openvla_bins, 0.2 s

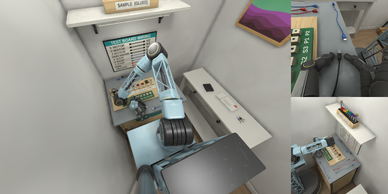R -14 99 972, 77 28 58, 12 82 -56, 26, tips 0 -26 176, 30 125 157, 0 24 178, -30 125 157. Base. Camera 900, 0 -54 -84

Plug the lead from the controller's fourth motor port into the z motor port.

127 129 130 128 129 126 44 128 128 128 128 128 128 128 128 128 128 128 128 128 128 128
